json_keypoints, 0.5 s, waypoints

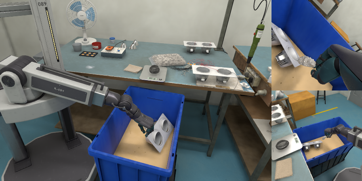R 398 495 616, 1 0 -100, 61 80 0, 3, tips 15 37 122, 21 54 121, 4 56 124, -13 49 120, -27 51 106. Camera 1016 22 1387, -71 46 -54, 54 84 1
{"arm": {"points": [397.6, 494.8, 736.5, 391.3, 485.6, 616.4, 405.3, 504.0, 616.5], "thumb": [15.1, 37.2, 122.2], "index": [20.6, 54.4, 120.9], "middle": [4.0, 56.4, 123.6], "ring": [-12.8, 49.1, 119.9], "little": [-27.4, 51.0, 106.4]}}

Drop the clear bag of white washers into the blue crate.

{"arm": {"points": [397.9, 494.5, 733.1, 378.6, 469.1, 612.9, 418.6, 520.5, 613.3], "thumb": [15.0, 19.9, 122.2], "index": [21.1, 84.9, 122.0], "middle": [3.9, 77.4, 121.6], "ring": [-12.8, 74.0, 119.0], "little": [-27.6, 77.1, 107.1]}}
